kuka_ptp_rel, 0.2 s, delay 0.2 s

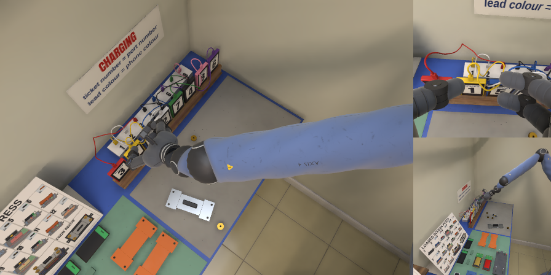R joints 11 132 -40 112 -29 -15 -117, 568 -933 1081, 51 -54 -67, -73 -68 0, 43, tips 0 -34 161, 15 31 161, -15 31 161. Torso joints 595. Base. Camera 427 -610 1880, -8 -35 -94, -98 19 1

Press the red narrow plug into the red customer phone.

PTP_REL {A1 -3.25, A2 -5.19, A3 1.43, A4 2.13, A5 5.58, A6 -16.09, A7 -3.87}
GRIP(27.9)
SET_thumb({thumb_x 0.0, thumb_y 3.8, thumb_z -0.3})
SET_index({index_x 0.0, index_y -2.5, index_z 0.1})
SET_middle({middle_x 0.0, middle_y -3.0, middle_z 0.1})
